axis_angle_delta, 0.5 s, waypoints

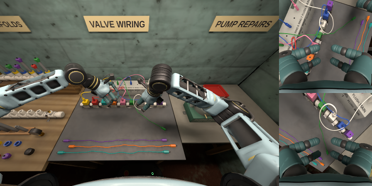R 418 -43 186, 25 11 -96, 68 -73 10, 22, tips 19 -19 109, 19 19 109, -19 19 109, -19 -19 109. L 455 123 192, 18 -52 -83, -95 -33 0, 22, tips 19 19 109, 19 -19 109, -19 -19 109, -19 19 109. Base. Head 0 49. Camera 131 1 589, 66 0 -75, 0 -100 0

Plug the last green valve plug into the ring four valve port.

right position: -7.3 -10.1 -9.9; rotation: -0.64 0.75 0.17 36.9; gripper: 2.2; thumb: 0.0 0.0 0.1; index: 0.0 0.0 0.0; middle: 0.0 0.1 0.0; ring: 0.0 0.0 0.0
left position: -1.5 -0.8 -0.3; rotation: -0.45 -0.10 -0.89 4.5; gripper: 2.2; thumb: 0.0 0.1 0.0; index: 0.0 0.0 0.0; middle: 0.0 0.0 0.0; ring: 0.0 0.0 0.0
base: 0.0 0.0 0.0
